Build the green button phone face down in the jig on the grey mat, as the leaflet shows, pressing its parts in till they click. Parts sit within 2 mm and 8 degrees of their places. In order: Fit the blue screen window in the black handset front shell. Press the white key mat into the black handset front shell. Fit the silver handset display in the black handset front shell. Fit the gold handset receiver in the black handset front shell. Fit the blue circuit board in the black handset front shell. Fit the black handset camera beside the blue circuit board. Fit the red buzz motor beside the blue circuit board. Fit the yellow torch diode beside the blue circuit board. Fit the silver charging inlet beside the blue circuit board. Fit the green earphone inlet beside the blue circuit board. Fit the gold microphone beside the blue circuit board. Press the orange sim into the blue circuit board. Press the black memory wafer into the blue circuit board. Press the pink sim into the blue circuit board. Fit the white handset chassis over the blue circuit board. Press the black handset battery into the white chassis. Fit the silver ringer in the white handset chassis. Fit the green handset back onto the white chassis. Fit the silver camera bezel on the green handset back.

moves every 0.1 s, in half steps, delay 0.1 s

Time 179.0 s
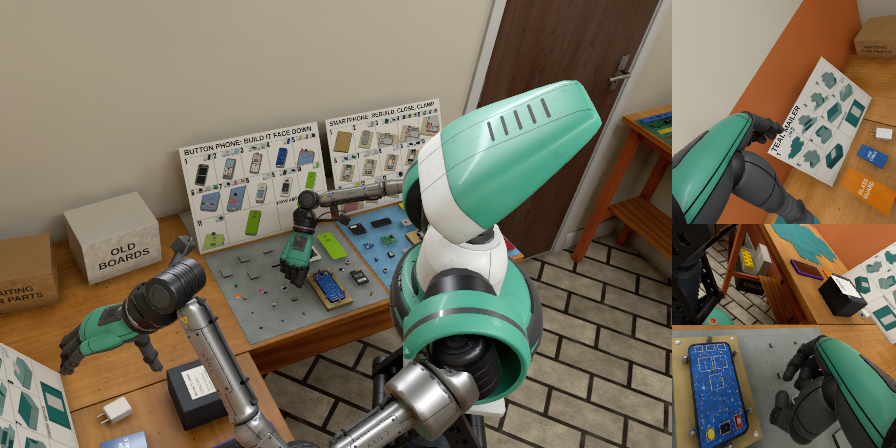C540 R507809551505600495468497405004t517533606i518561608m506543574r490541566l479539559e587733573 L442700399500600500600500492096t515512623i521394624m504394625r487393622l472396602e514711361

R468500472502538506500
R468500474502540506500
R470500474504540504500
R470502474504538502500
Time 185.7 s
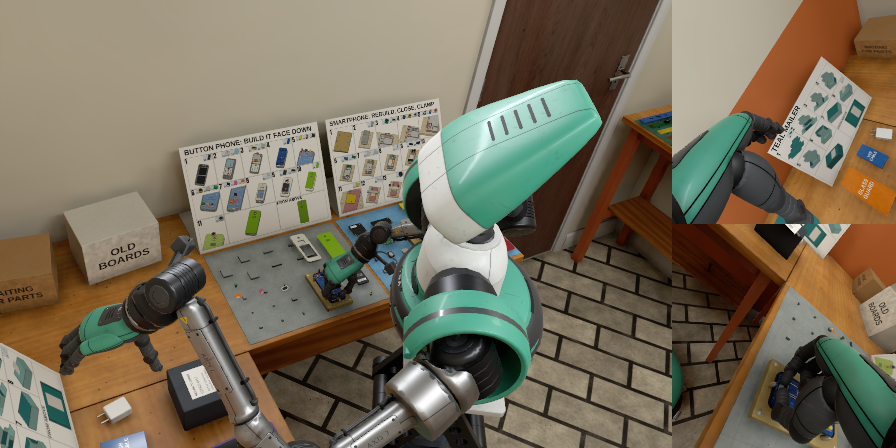C540 R533813545496600501410497457000t518536607i519554608m506545562r490543556l478541551e630731547 L442700399500600500600500492096t515512623i521394624m504394625r487393622l472396602e514711361

R500502500
R500504500500498500500
R500504500
hold
R500502502
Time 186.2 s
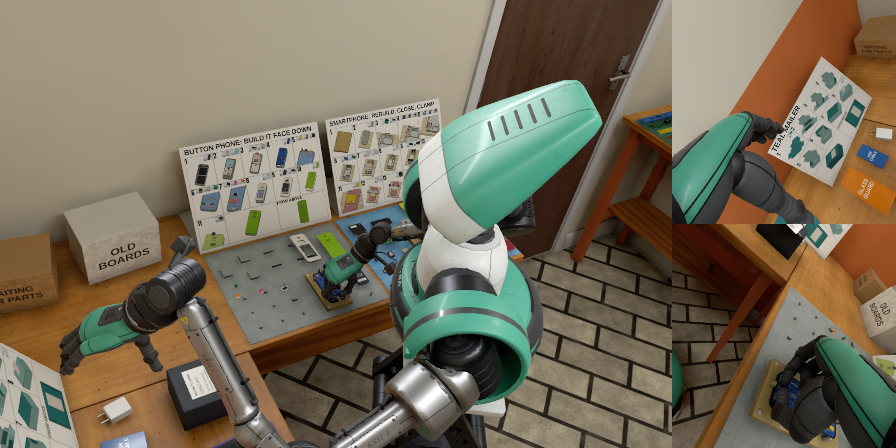C540 R532814545496600501410497456000t518536607i519554608m506545562r490543556l478541551e630731547 L442700399500600500600500492096t515512623i521394624m504394625r487393622l472396602e514711361

hold
hold
R500502500
hold
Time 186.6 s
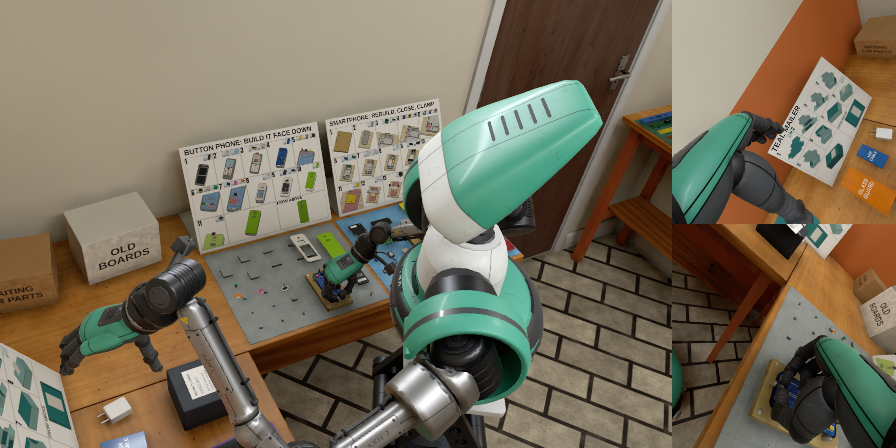C540 R532814545496600501410497456000t518536607i519554608m506545562r490543556l478541551e630731547 L442700399500600500600500492096t515512623i521394624m504394625r487393622l472396602e514711361

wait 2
R502502500
R502504500
hold
R500502500
R500500500t500503499i500497498
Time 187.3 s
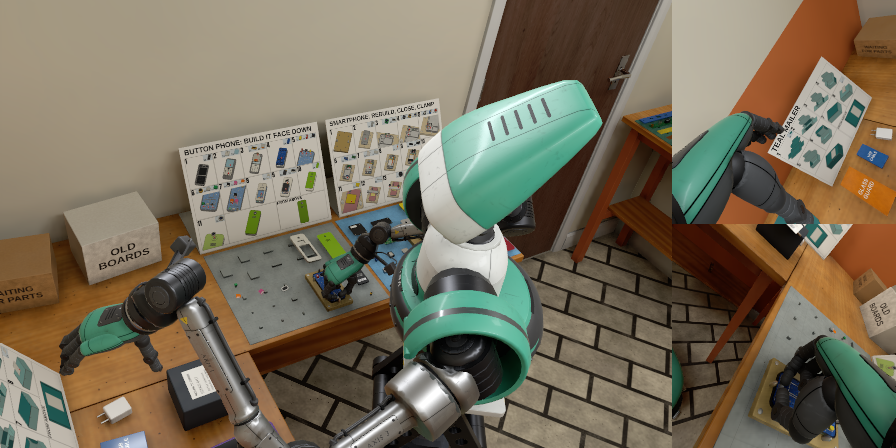C540 R532814545496600501410497456000t518536607i519554608m506545562r490543556l478541551e630731547 L442700399500600500600500492096t515512623i521394624m504394625r487393622l472396602e514711361

Rt500501499i500499499
Rt500499500i500501500
Rt500498500
Rt500497500i500502500
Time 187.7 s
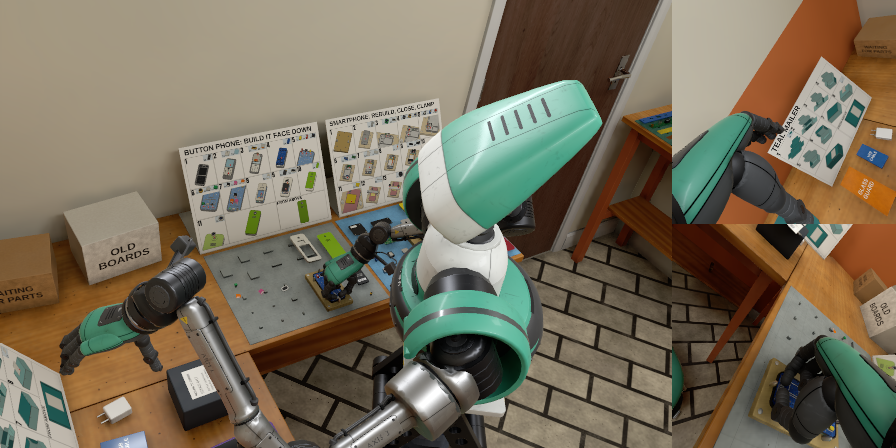C540 R532814545496600501410497456000t518536606i519554608m506545562r490543556l478541551e630731547 L442700399500600500600500492096t515512623i521394624m504394625r487393622l472396602e514711361

Rt500497500i500503500
Rt500497500i499505500
Rt500499500i500503500
hold
